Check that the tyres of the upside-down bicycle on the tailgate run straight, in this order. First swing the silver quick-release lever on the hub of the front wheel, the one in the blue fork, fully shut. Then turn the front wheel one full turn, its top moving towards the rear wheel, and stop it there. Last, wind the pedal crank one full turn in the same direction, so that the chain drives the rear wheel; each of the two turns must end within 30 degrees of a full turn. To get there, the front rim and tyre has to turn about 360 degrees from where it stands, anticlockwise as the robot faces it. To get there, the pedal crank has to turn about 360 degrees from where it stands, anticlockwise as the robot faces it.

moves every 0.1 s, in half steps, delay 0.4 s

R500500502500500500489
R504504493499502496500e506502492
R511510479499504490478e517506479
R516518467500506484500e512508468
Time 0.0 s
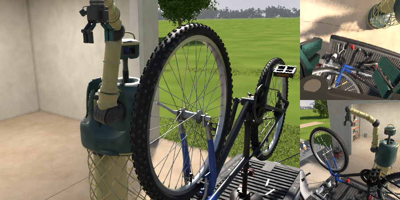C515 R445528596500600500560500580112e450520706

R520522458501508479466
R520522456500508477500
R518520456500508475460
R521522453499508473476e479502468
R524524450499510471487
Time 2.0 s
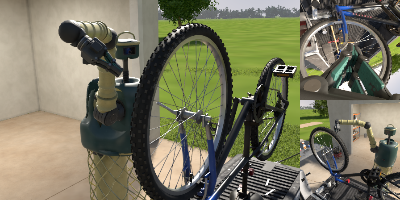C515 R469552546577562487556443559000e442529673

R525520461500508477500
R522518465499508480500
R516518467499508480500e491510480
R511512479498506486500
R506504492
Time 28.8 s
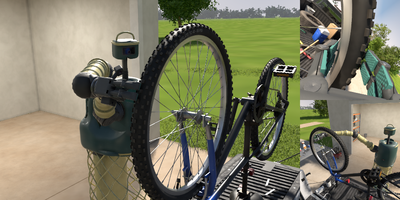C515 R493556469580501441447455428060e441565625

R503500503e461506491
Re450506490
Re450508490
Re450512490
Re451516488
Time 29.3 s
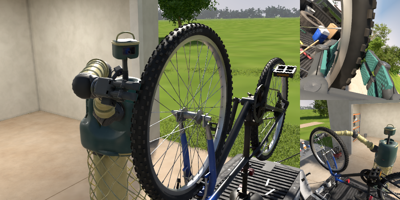C515 R493557469580501441447455428060e440565624

Re455520487
Re457522484
Re460526481
R503496505e462530481
Re466534480
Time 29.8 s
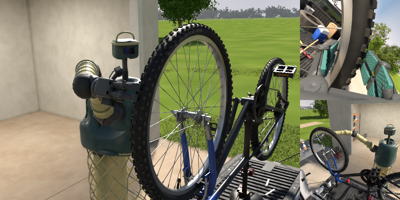C515 R493557469580501440447455428060e428566623

Re468534479
Re470534479
Re474536478
Re478540477
Re479542476
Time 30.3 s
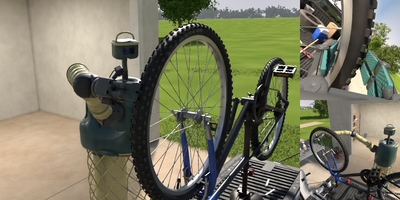C515 R493557469580501440447455428060e417570621

Re481540476
Re486542477
Re490542476
Re492544475
Re492544475
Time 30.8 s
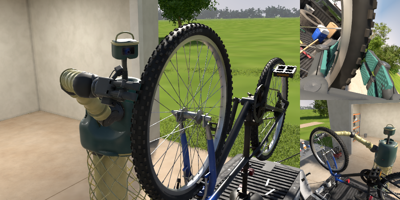C515 R493557469580501440447455428060e409576618

Re495544474
Re498544476
Re500546475
Re500546475
Re502544477
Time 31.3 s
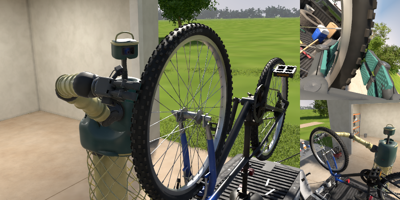C515 R493556469580501440447455428060e404582614

Re504544476
Re507544478
Re507544478
Re509544479
Re511542479
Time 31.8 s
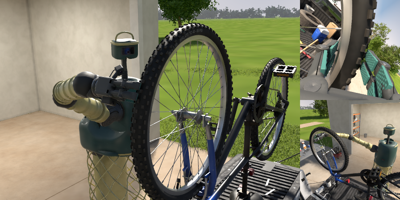C515 R493556469580501440447455429060e401589611

Re512540481
R503496503503498495500
R506490507501498498500
R509478512496498501500
R513466517493498504500
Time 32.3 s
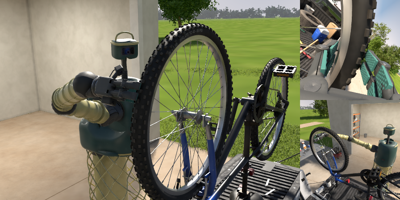C515 R493556469580501440447455428060e400597608

R519454524487498507500
R522446531484498510500
R526440539483498513500e521484503
R530438544481498513500
R533440549481498513500
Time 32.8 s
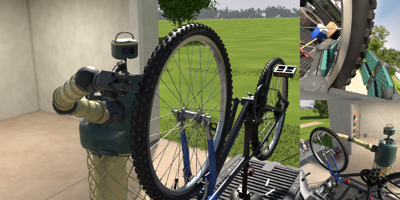C515 R495551472580501440449447432060e401596608

R536442553479498514500
R539446554481498513500
R541448556481498513500
R541448556481498515500
R542450559479498516500
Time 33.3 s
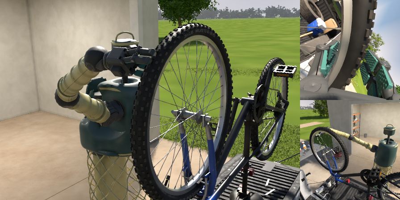C515 R503535482580501440460426446060e403589611

R543456563479498514500e500486508
R545460565477498514500
R547464564479498514500
R549466564479498514500
R550470566479498514500
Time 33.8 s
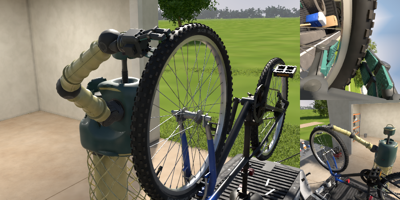C515 R513523496580502440476409465060e404579616

R548474568476498512500
R549482570476498512506e494480516
R547480573477498514500
R550484576477498514500
R553486579477498514500
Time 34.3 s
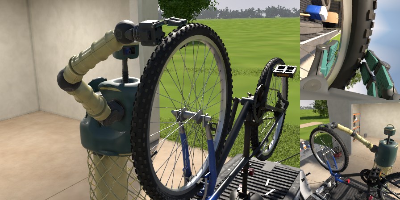C515 R526517513580502440493401488060e403572621

R554492583475498517500e498472523
R557496587475496517500
R558506588473496517500
R558508590473496517500
R558516590474498519500e500480525
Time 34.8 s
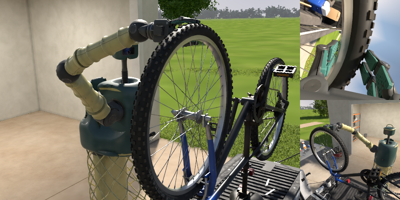C515 R537517528579501439510401511059e402563629

R560522590472498521500e494502501
R560528588474498521500e484530471
R555532585474496519500e479550450
R551542580473494517500e476564440
R548544576475494517500e482568437
